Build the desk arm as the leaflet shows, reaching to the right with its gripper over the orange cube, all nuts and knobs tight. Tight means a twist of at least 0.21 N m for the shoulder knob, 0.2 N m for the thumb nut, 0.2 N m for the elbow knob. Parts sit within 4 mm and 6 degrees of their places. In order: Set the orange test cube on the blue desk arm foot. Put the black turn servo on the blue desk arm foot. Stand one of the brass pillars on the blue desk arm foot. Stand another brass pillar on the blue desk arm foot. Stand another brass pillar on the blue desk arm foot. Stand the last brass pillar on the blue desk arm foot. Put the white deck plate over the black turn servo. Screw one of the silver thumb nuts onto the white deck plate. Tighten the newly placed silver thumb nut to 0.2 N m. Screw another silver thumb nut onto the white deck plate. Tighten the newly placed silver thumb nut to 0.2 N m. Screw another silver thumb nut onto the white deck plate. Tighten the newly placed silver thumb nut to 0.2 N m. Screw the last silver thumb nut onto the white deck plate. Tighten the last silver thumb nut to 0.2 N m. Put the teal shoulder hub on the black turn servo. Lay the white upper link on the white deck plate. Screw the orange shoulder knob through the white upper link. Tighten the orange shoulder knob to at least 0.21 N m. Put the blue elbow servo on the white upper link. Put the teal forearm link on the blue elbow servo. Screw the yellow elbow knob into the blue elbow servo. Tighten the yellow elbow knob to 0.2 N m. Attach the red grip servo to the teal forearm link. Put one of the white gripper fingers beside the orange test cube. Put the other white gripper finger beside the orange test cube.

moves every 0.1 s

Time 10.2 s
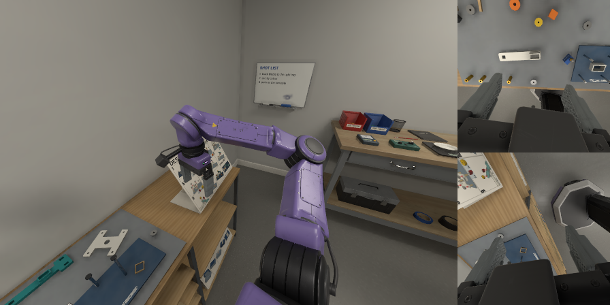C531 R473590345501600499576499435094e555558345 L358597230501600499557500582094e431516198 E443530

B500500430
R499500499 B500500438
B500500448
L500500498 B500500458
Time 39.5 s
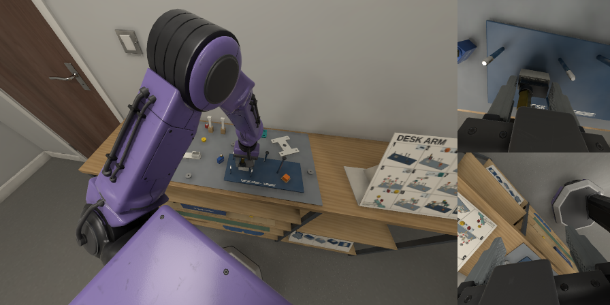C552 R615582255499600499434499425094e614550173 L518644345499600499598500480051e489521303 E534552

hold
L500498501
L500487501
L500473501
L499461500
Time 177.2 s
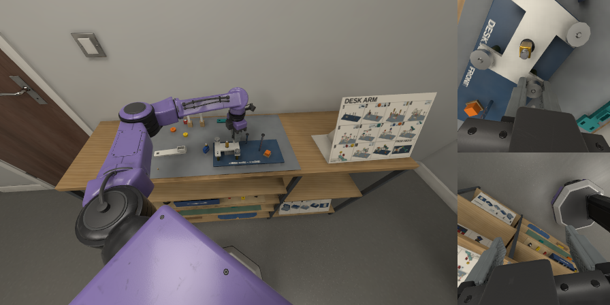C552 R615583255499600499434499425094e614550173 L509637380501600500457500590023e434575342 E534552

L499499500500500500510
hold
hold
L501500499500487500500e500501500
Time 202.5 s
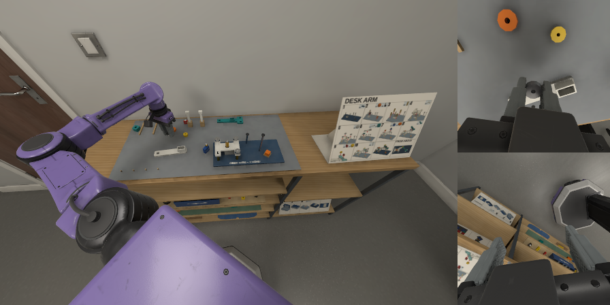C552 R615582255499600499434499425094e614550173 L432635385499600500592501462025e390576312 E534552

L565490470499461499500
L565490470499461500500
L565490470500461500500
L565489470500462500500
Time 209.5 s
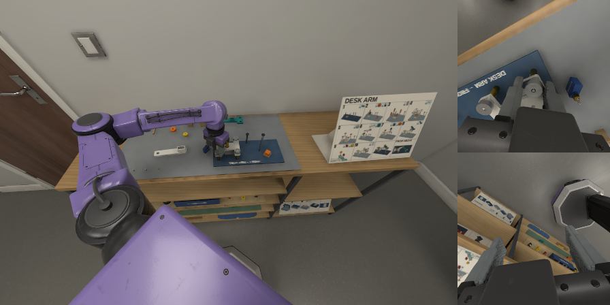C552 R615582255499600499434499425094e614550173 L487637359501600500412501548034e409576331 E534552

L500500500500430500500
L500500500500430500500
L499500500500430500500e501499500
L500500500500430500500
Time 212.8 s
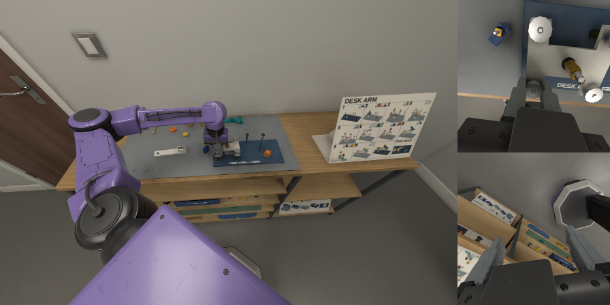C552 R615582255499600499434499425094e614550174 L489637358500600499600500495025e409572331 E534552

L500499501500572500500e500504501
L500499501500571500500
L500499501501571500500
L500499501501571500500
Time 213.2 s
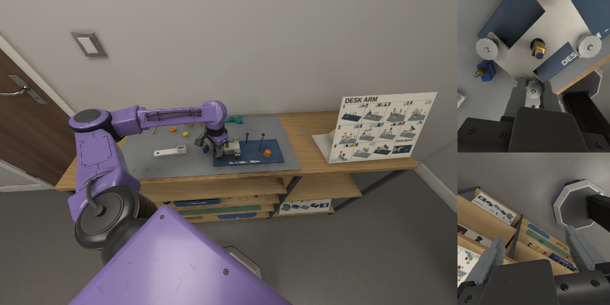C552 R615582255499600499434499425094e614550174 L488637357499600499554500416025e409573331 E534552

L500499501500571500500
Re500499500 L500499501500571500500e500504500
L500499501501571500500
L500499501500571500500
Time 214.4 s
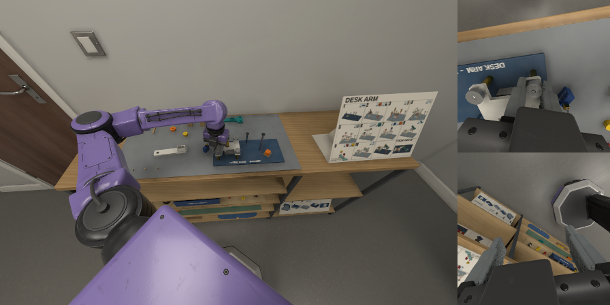C552 R615581255499600499434499425094e614550174 L487636358500600500408500540025e409575331 E534552

Re501500500 L500499501500570499500e499504499
L500499501500570499500
L500499501500566499500
L500499501500547500500
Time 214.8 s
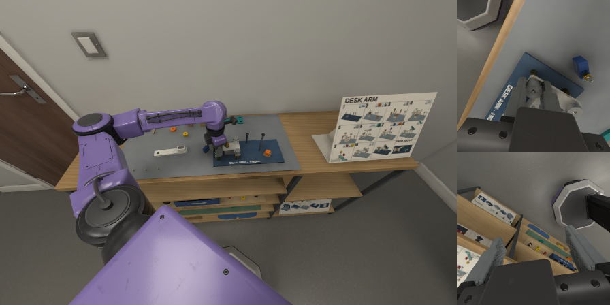C552 R615582255499600499434499425094e614550174 L488637359501600500468500595025e409576331 E534552

L500499501500524500500
hold
hold
hold
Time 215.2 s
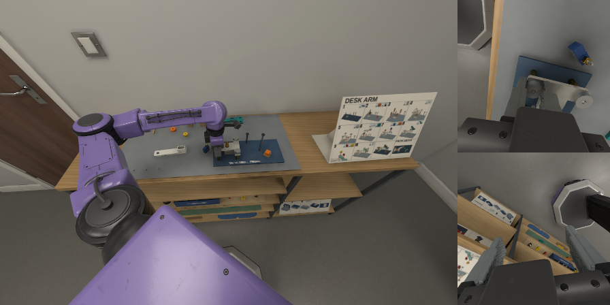C552 R615582255499600499434499425094e614550174 L488637359501600500489500599025e409576331 E534552

L500499501500500500514
L500499501500500500509
L500499500500496500500
L500500500500476500500
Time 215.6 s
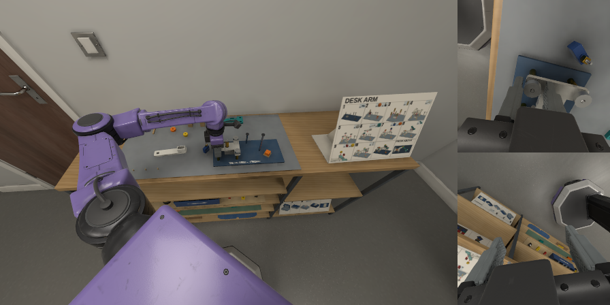C552 R615582255499600499434499425094e614550174 L488637359501600500489500599034e409576331 E534552

L500500499500453500500
L500500500500436500500e500501499
L500500500500430500500
L500500500500429500500
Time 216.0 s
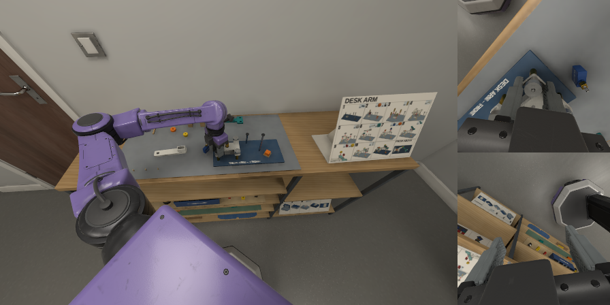C552 R615582255499600499434499425094e614550174 L487637359501600500439500579034e409576331 E534552

L500500500500429500500
L500499499500429500500
L500499499500429500500
L500499500500429500500e500499499
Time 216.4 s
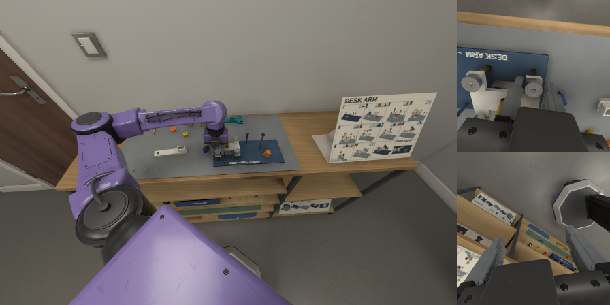C552 R615582255499600499434499425094e614551174 L487637358500600501400501495034e408575331 E534552

L500500500500429500500
L500501500500429500500
L500500500500429500500
L500500500500429500500
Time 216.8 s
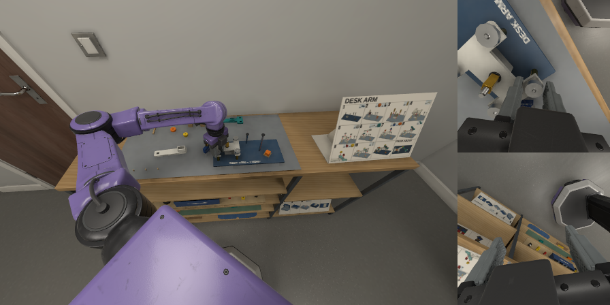C552 R615582255499600499434499425094e614550173 L487637357500600501438501422034e408574331 E534552

L500500500500429500500e501498502
L500500500500428500500
L500500500499428500500
L500499500500429500500e500498501
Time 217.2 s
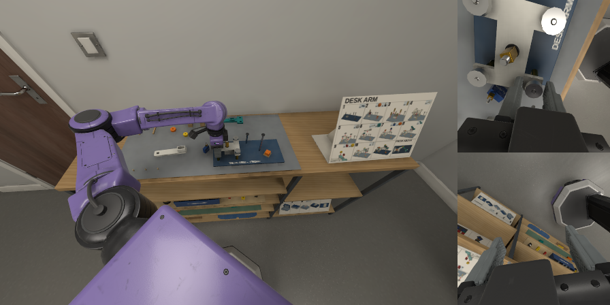C552 R615582255499600499434499425094e614550174 L488637357499600500519501402034e409573331 E534552

L500500500500429500500
L500500500500429500500
L500500500500429499500
L500499500500429499500e499499500
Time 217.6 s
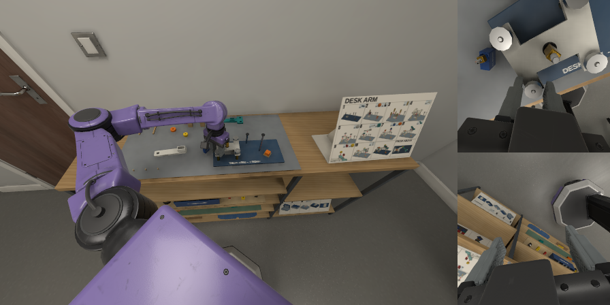C552 R615582255499600499434499425094e614550174 L489637358499600500581501441034e409572331 E534552

L500499500500433500500
L500500500500452500500
L500500500500475500467
hold
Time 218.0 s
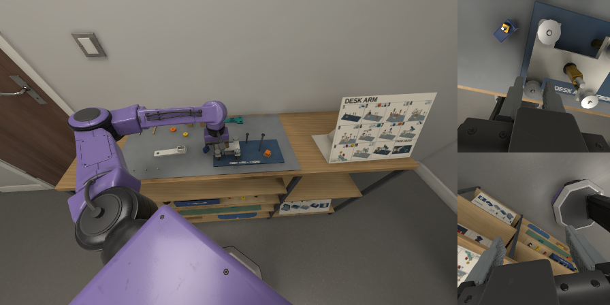C552 R615582255499600499434499425094e614551174 L489637358500600500600500509033e409572331 E534552

hold
hold
L500500499500505500500
L500500499500524500500
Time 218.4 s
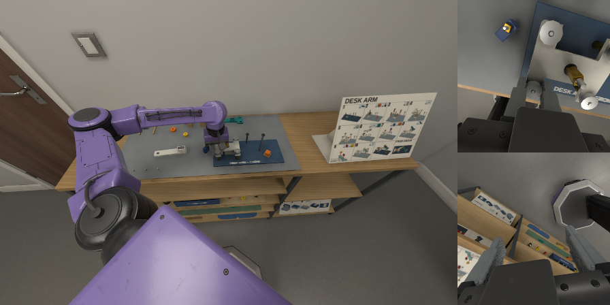C552 R615582255499600499434499425094e614551173 L489637358500600500600500509024e409572331 E534552

L500500499500547500500
L500500499499564500500e499504500
L500500499499570500500
L500500499500571500500
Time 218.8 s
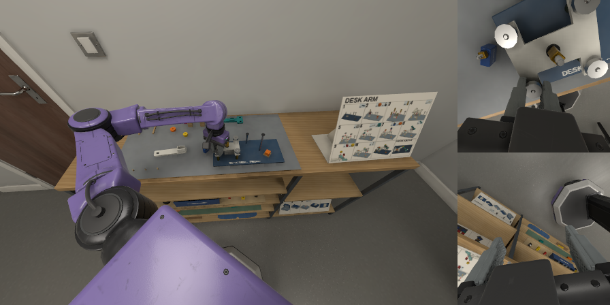C552 R615582255499600499434499425094e614550173 L489636358499600500580500440024e409572331 E534552

L500500499500571500500
L500500500500571500500
Re501500500 L499500500500571500500e500504500
L499499500500571500500
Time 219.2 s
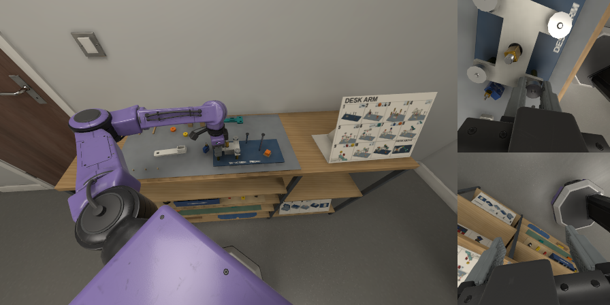C552 R615582255499600499434499425094e614551174 L488637357500600500507500400024e409573331 E534552

L499499501500571500500
L499499501500572501500
L499500501500572501500
Re500500501 L499500502501571500500e500505500
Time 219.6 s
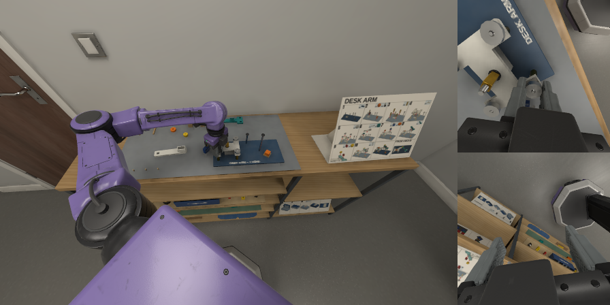C552 R615582255499600499434499425094e615551174 L487637357500600500429500430024e409574331 E534552

L499500502501571500500
L499500502501571500500
L499500502501571500500
L500500502501571500500
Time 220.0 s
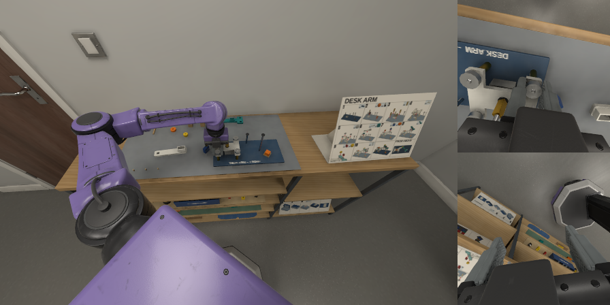C552 R615582255499600499434499425094e615551174 L487637358500600501400500497024e409575331 E534552

L500500502501571500500
L500500502500571500500e500504499
L500500502500571500500
L501499502500571500500
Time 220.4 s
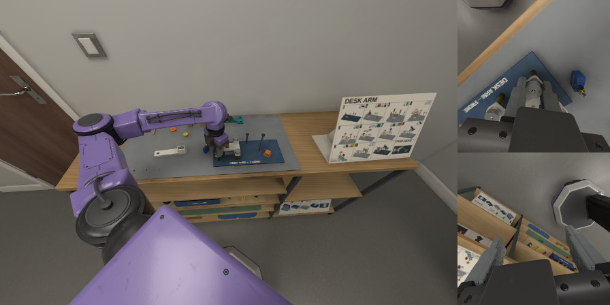C552 R615582255499600499434499425094e615551174 L487637359500600500440500580024e409576331 E534552

L501499502500568499500
L501499502500548499500
hold
hold
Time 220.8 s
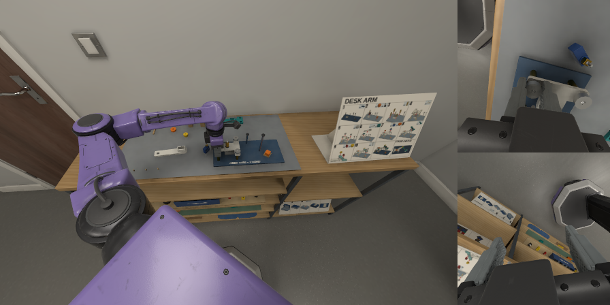C552 R615582255499600499434499425094e615551174 L488637359501600500489500599024e409577331 E534552

hold
hold
L502499501500500500515
L502499501500500500509
hold
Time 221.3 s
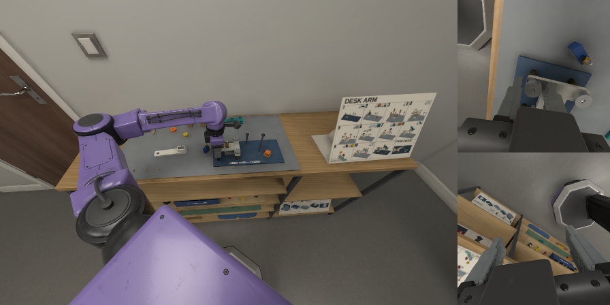C552 R615582255499600499434499425094e615551174 L488637359501600500489500599033e409576331 E534552

L500500500
L499500500500487500500
L499500500501464500500e499502499
L500500500501443500500
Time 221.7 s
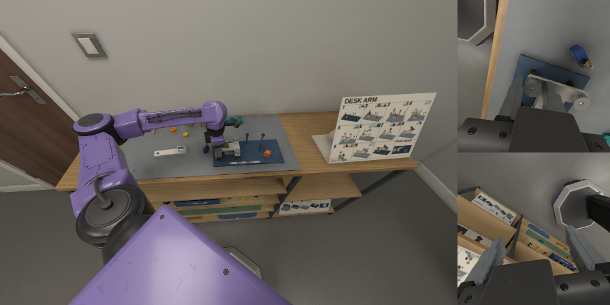C552 R615582255499600499434499425094e615551174 L488637359501600500475500597033e409576331 E534552

L500500500500432500500
L501499500500429500500
L500499500500429500500
L500500500500429500500
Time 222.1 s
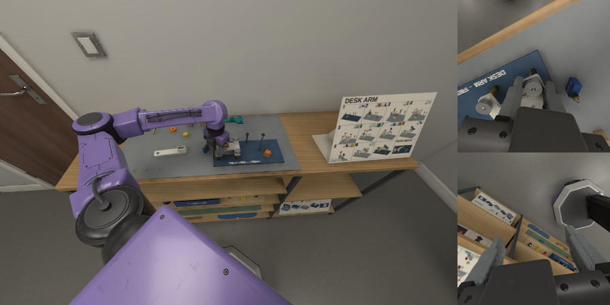C552 R615582255499600499434499425094e615551174 L487637359500600501412500547033e409575331 E534552

L500500500500429500500e500499499
L500500500500429500500
L500500500500429500500
L500500500500429500500
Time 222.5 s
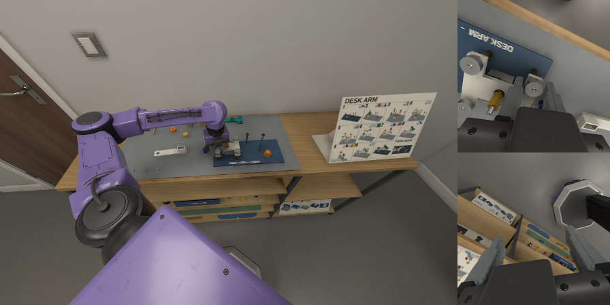C552 R615582255499600499434499425094e615551174 L487637358500600501403500474033e409575331 E534552

L500500500500429500500e500498499
L500500500500429500500
L500500500500429500500
L500500500500429500500
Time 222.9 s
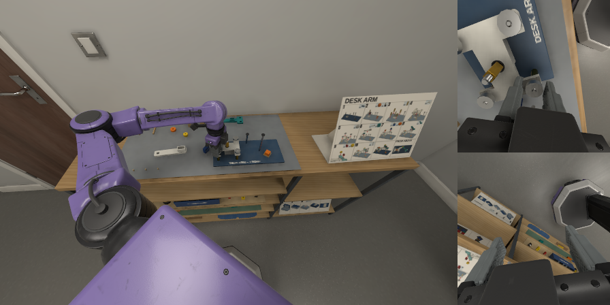C552 R615582255499600499434499425094e615551174 L488637357499600501466500406033e409574331 E534552

L500500500500429500500e500499501
L500500499500429500500
L500500499500429500500
L500500500500429500500
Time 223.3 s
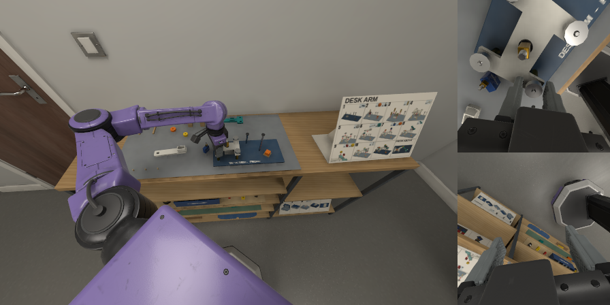C552 R615582255499600499434499425094e614551174 L488637357499600500539501408033e409573331 E534552

Re500499500 L500499500500429500500e500499500
L500500500500429500500
L500500500500428499500
L500500500500441499500
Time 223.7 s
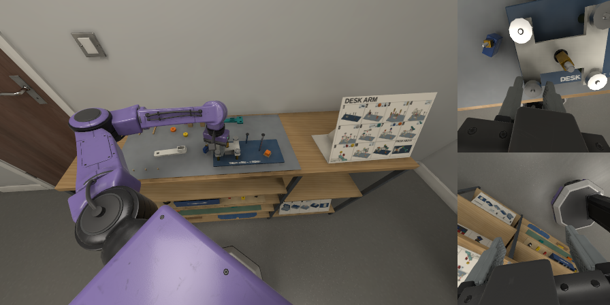C552 R615582255499600499434499425094e615551174 L489637358499600500598501480033e409572331 E534552

L499500500500464500500
L500500500500486500467
L500500500
hold
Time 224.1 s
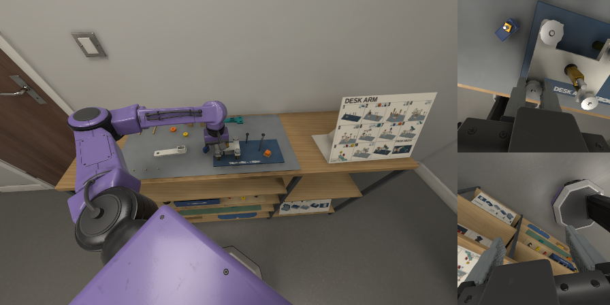C552 R615582255499600499434499425094e615551174 L489637358500600500599500511024e409572331 E534552

hold
L500500500500512500500
L500500500500534500500
L500499500500554500500e499504500
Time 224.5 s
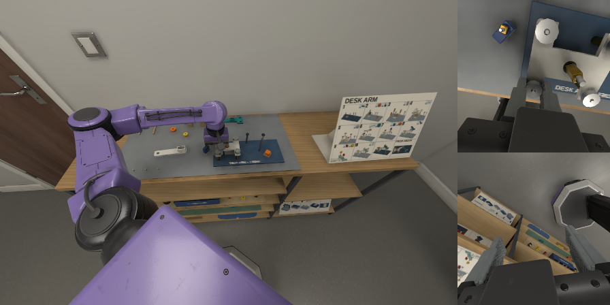C552 R615582255499600499434499425094e615551174 L489637358500600500600500498024e409572331 E534552

L500499500500564500500
L500499500500567500500
L500499500500567500500
L500499500500568500500
